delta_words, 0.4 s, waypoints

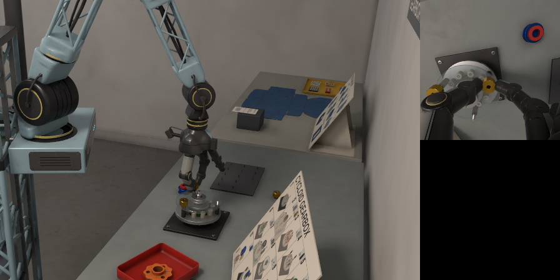R -11 688 1369, 0 100 0, 48 -1 88, 17, tips 0 -23 176, 30 126 156, 0 17 177, -30 119 162. Camera 792, 2 37 93, 100 -5 0

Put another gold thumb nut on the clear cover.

R right 2 up 1 cw 48 close 15t500521491i500500500m500473488r500501499
